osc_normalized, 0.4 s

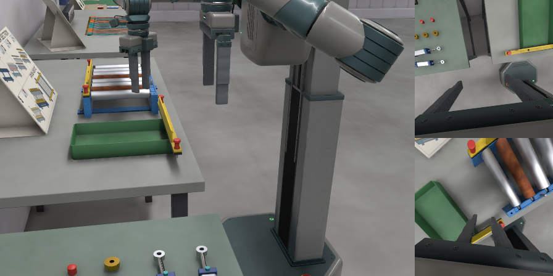R 482 34 125, 0 0 -100, -68 -73 0, 41. L 347 520 258, 0 0 -100, 0 -100 0, 128. Base. Camera 551 1462 544, -18 -90 -39, -98 19 1

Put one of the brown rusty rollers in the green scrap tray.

[0.145, -0.389, -0.024, 0.002, -0.003, 0.438, 0.36, 0.000, 0.000, 0.000, 0.000, 0.000, 0.000, -1.00, 0.000, 0.000, 0.000]
